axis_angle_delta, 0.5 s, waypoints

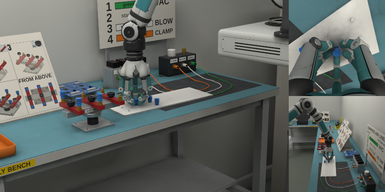R 535 214 905, 0 0 -100, 100 -6 0, 28, tips 0 -22 147, 21 -7 147, 13 18 146, -13 18 147, -21 -7 147. Camera -722 1301 1399, 71 -64 -28, -67 -74 -3

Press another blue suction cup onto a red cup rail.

position: 0.0 0.0 0.0; gripper: 1.3; thumb: 0.0 0.8 0.0; index: -0.9 0.3 0.0; middle: -0.5 -0.6 0.1; ring: 0.5 -0.7 0.0; little: 0.8 0.3 0.0
